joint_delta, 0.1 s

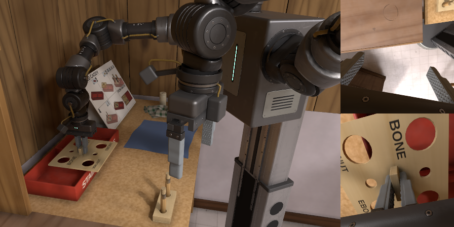R joints 87 33 -119 92 -60 -3 91, 521 -281 104, 0 0 -100, 84 -53 0, 11. L joints 142 47 -122 138 -71 29 -58, 370 310 418, 0 0 -100, -81 -59 0, 110. Torso joints 913. Base. Camera 572 669 683, -36 -83 -42, -92 38 3

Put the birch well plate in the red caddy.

R499497501489503504494489 B500500500
